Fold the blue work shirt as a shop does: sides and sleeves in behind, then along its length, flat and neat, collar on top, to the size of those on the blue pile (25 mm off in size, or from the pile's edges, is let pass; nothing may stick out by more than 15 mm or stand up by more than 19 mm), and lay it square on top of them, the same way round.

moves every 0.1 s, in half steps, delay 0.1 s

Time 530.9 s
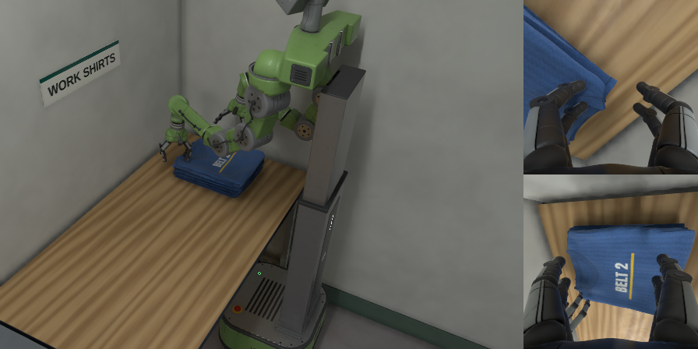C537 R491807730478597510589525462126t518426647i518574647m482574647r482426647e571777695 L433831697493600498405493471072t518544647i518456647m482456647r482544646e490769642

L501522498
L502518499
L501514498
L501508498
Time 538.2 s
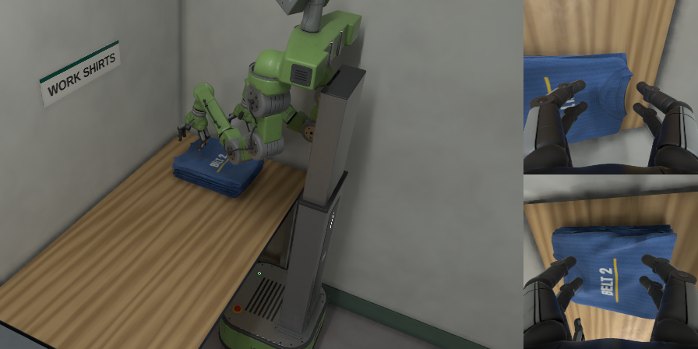C537 R500811727480598509590522462089t518444647i518549647m482550647r482451646e579776692 L450810700480598508410479538073t518544647i518456647m482456647r482544646e504771634

R526512488t500508500i500495500m500495500r500505500
R522512491499500498500t500508500
R520510492497500497500t500500501i500493500m500493500r500508500
R519508492t500511500i500477497m500477497r500523497
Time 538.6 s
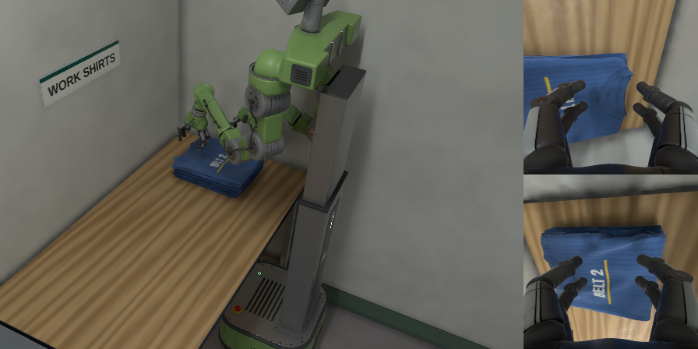C537 R505814725482598507590520462076t518453647i518544647m482545647r482456646e583775689 L450809700480598508410479538073t518544647i518456647m482456647r482544646e504771634

R513506494t500502500i500501500m500499500r500499500
R507502496t500503499i500505500r500494500
R503500497i500512501r500488501
Rm500506500
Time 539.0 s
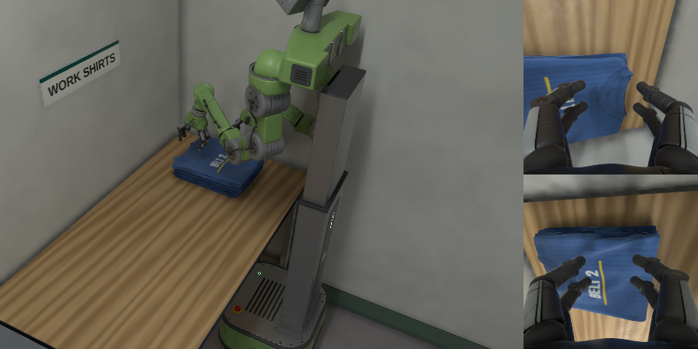C537 R507815725482598507590519462071t518456646i518542646m482542647r482458646e585775688 L450810700480598508410479538073t518544647i518456647m482456647r482544646e504771634

hold
hold
hold
R502500499503498497500t500506500i500494500m500494500r500506500 L507498494t500505500i500494500m500494500r500506500
R501500502505498496500t500512500i500489500m500488500r500511500 L511498488t500511500i500489500m500489500r500511500
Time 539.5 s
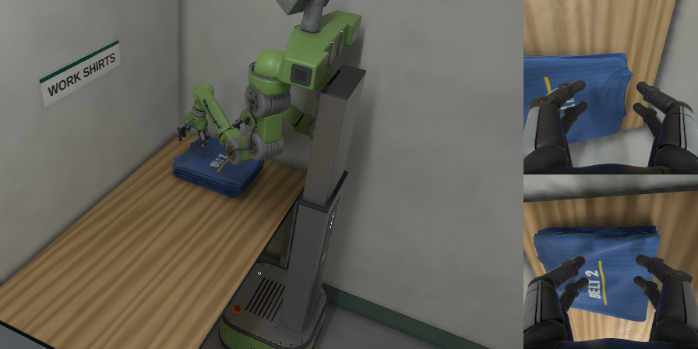C537 R507815725483598508591519463071t518457646i518543647m482543647r482457646e585775689 L451809699480598508410479538074t518545647i518455647m482455647r482545646e505771634

R499500504507498496500t500512500i500488500m500488500r500512500 L514496483t500516500i500484500m500484500r500516500
R500500506507496494500t500507500i500493500m500493500r500507500 L516496478t500518500i500482500m500482500r500518500
R500500506508496493500t500508499i500487498m500488498r500512498 L518496478501500502500t500519500i500481500m500481500r500519500
R500502506510496491500t500501500i500498500m500498500r500502500 L520496475t500512501i500485500m500485500r500515500
